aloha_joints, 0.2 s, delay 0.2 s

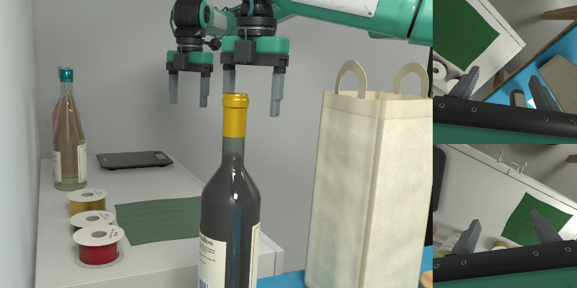R joints 62 30 -72 85 64 -91 16, 639 -154 232, 1 -1 -100, -57 82 -1, 81. L joints 53 28 -55 89 57 -102 82, 630 170 257, 1 0 -100, -57 82 0, 81. Torso joints 849. Camera 964 812 341, -38 -90 -21, -92 38 4
[0.922, 0.497, -0.965, 1.559, 0.987, -1.775, 1.430, 0.74, 1.074, 0.516, -1.249, 1.489, 1.125, -1.589, 0.286, 0.74, 0.849]

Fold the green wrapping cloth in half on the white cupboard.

[0.837, 0.410, -0.980, 1.468, 0.867, -1.687, 1.730, 0.42, 1.045, 0.434, -1.341, 1.398, 1.087, -1.481, 0.014, 0.42, 0.848]
